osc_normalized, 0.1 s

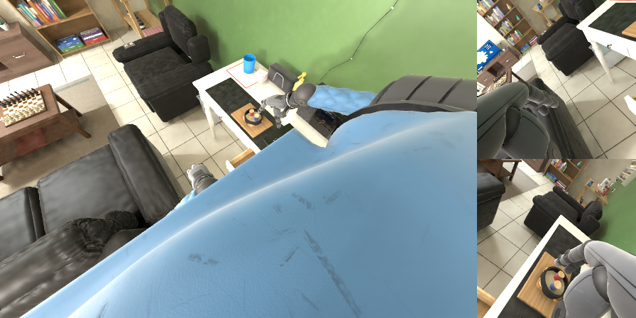R 369 -450 1046, 0 0 -100, 100 0 0, 96, tips 17 -13 122, 29 106 124, 6 107 125, -13 40 68. L 293 -60 1024, 0 0 -100, -100 0 0, 96, tips 17 13 122, 29 -106 124, 6 -107 125, -18 -107 121. Camera 64 -40 1616, 35 -26 -90, -60 -80 0

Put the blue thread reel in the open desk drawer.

[0.029, -0.008, 0.008, 0.004, 0.004, -0.027, -1.00, 0.000, 0.035, 0.012, -0.006, -0.037, 0.006, 0.000, -0.037, 0.000, 0.000, 0.000, 0.000, 0.000, 0.038, 0.000, 0.000, 0.000, 0.000, -1.00, 0.000, 0.000, 0.000, 0.000, 0.000, 0.000, 0.000, 0.000, 0.000, 0.000, 0.000, 0.000]
